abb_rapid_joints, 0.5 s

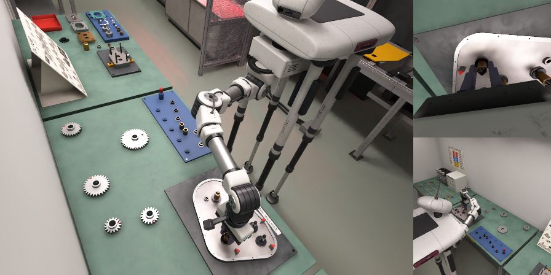R joints -12 102 -94 67 -78 90 -104, 685 452 44, 0 0 -100, 4 -100 0, 27. Torso joints 575. Base. Camera 1008 650 832, -44 -53 -72, -84 53 13
MoveAbsJ [-11.8,101.6,-94.5,67.0,-77.6,90.4,-104.1], vmax, fine, tool0;
g_MoveTo 26.9;
Set_torso [574.8];
Set_base [0.0,0.0,0.0];

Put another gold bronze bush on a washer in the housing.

MoveAbsJ [-6.4,105.4,-91.5,73.2,-74.9,92.9,-99.6], vmax, fine, tool0;
Set_base [0.0,-0.2,0.0];
